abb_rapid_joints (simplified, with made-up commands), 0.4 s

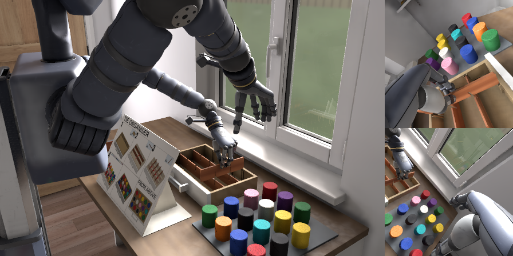R joints -26 145 30 120 109 -28 33, 491 -146 407, 0 0 -100, 87 50 0, 96, tips 15 -12 123, 21 106 124, 4 106 125, -13 107 122, -28 104 102. L joints 80 42 -110 75 135 -38 -70, 569 166 114, -1 -9 -100, -26 96 -8, 0, tips 15 -40 124, 24 -51 126, 7 -53 124, -10 -43 56, -22 -42 51. Torso joints 756. Camera 47 -913 753, 32 87 -38, 93 -36 -2
T_ROB_R: MoveAbsJ [-25.9,145.4,30.1,120.0,109.3,-27.8,33.5], v10, fine, tool0;
T_ROB_R: g_MoveTo 96.0;
T_ROB_R: Set_thumb [14.9,-12.0,123.1];
T_ROB_R: Set_index [21.1,105.6,124.2];
T_ROB_R: Set_middle [3.9,106.2,125.3];
T_ROB_R: Set_ring [-12.5,106.7,121.6];
T_ROB_R: Set_little [-28.2,104.4,102.2];
T_ROB_L: MoveAbsJ [79.8,41.7,-109.9,75.3,135.3,-38.4,-70.2], v10, fine, tool0;
T_ROB_L: g_MoveTo 0.0;
T_ROB_L: Set_thumb [14.9,-39.9,123.6];
T_ROB_L: Set_index [24.4,-51.3,125.6];
T_ROB_L: Set_middle [7.0,-53.2,124.4];
T_ROB_L: Set_ring [-10.0,-43.0,56.2];
T_ROB_L: Set_little [-21.8,-41.7,51.0];
Set_torso [755.9];

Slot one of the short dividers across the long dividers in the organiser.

T_ROB_L: MoveAbsJ [79.4,41.7,-110.1,75.7,135.0,-37.3,-69.4], v20, fine, tool0;
T_ROB_L: g_MoveTo 0.3;
T_ROB_L: Set_thumb [20.9,-77.1,101.6];
T_ROB_L: Set_index [17.0,-28.8,113.6];
T_ROB_L: Set_middle [4.1,-35.0,113.1];
T_ROB_L: Set_ring [-10.1,-43.2,56.1];
T_ROB_L: Set_little [-21.0,-40.8,51.8];
